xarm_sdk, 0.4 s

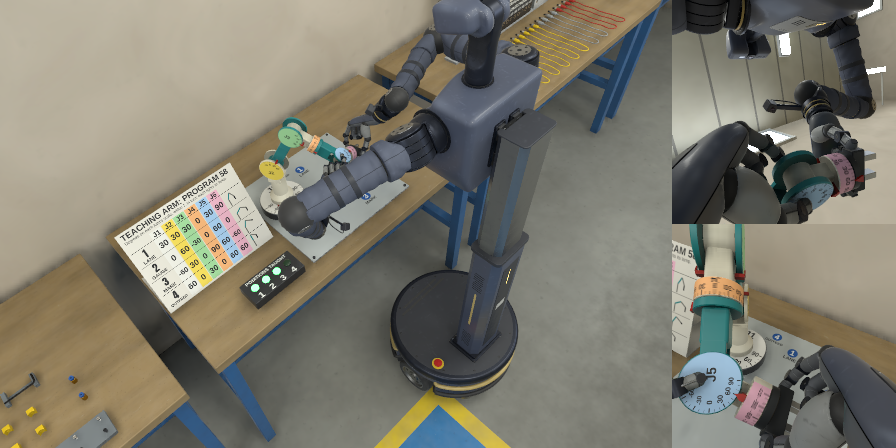R 382 144 1103, -9 43 -90, 99 12 -4, 32, tips 15 13 124, 17 75 125, 6 45 63, -10 43 56, -22 42 50. L 363 236 1121, 70 -69 17, 51 32 -80, 23, tips 24 -21 124, 18 -73 126, 6 -45 62, -10 -43 56, -22 -42 51. Base. Camera -571 951 2232, 52 -37 -77, -67 -74 -9
right.set_servo_cartesian([382.3, 143.7, 1102.6, -177.3, -25.9, 95.9])
right.set_gripper_position(283)
right.move_thumb(15.2, 12.9, 124.3)
right.move_index(17.4, 75.2, 125.4)
right.move_middle(6.3, 44.6, 63.0)
right.move_ring(-10.4, 42.8, 55.5)
right.move_little(-22.0, 41.8, 50.5)
left.set_servo_cartesian([363.4, 236.5, 1120.6, -78.2, 35.1, -127.7])
left.set_gripper_position(203)
left.move_thumb(23.5, -20.9, 123.9)
left.move_index(18.2, -72.9, 125.7)
left.move_middle(6.3, -44.8, 62.5)
left.move_ring(-10.4, -42.9, 55.6)
left.move_little(-22.0, -41.7, 50.6)
base.move(0.0, 0.0, 0.0)

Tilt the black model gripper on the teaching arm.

right.set_servo_cartesian([384.5, 146.6, 1102.5, -177.3, -26.0, 95.7])
right.set_gripper_position(312)
right.move_thumb(15.2, 9.8, 124.4)
right.move_index(17.7, 78.3, 125.5)
right.move_middle(6.3, 44.7, 62.9)
right.move_ring(-10.6, 43.0, 55.2)
right.move_little(-21.2, 40.9, 51.1)
left.set_servo_cartesian([362.7, 233.6, 1120.5, -78.2, 35.1, -127.7])
left.set_gripper_position(69)
left.move_thumb(23.8, -54.5, 112.8)
left.move_index(19.9, -40.3, 114.2)
left.move_middle(6.3, -44.8, 62.4)
left.move_ring(-10.1, -42.3, 55.8)
left.move_little(-21.6, -41.7, 50.5)
base.move(-0.1, 0.0, 0.0)
